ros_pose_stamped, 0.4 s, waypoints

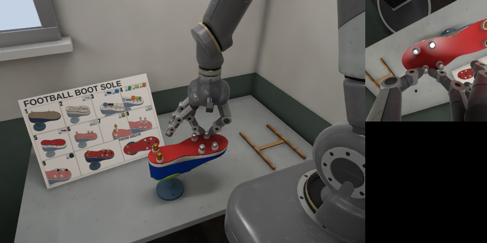R 452 59 193, 0 0 -100, 46 89 0, 10, tips 0 -19 175, 30 110 168, 0 15 177, -30 110 168. Base. Camera -78 331 656, 76 -28 -59, -36 -93 -2
pose: {position: {x: 0.4521, y: 0.0588, z: 0.1932}, orientation: {x: 0.236, y: 0.972, z: 0.001, w: 0.001}}
gripper: {position: 0.0099}
thumb: {thumb_x: 0.0000, thumb_y: -0.0185, thumb_z: 0.1751}
index: {index_x: 0.0303, index_y: 0.1098, index_z: 0.1678}
middle: {middle_x: 0.0000, middle_y: 0.0147, middle_z: 0.1775}
ring: {ring_x: -0.0303, ring_y: 0.1096, ring_z: 0.1683}
base: {forward: 0.0000, left: 0.0000, turn_left: 0.000}

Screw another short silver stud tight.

pose: {position: {x: 0.4527, y: 0.0575, z: 0.1922}, orientation: {x: 0.624, y: 0.781, z: 0.003, w: 0.000}}
gripper: {position: 0.0000}
thumb: {thumb_x: 0.0000, thumb_y: -0.0155, thumb_z: 0.1741}
index: {index_x: 0.0303, index_y: 0.1100, index_z: 0.1676}
middle: {middle_x: 0.0000, middle_y: 0.0091, middle_z: 0.1753}
ring: {ring_x: -0.0303, ring_y: 0.1096, ring_z: 0.1681}
base: {forward: 0.0001, left: 0.0000, turn_left: 0.000}
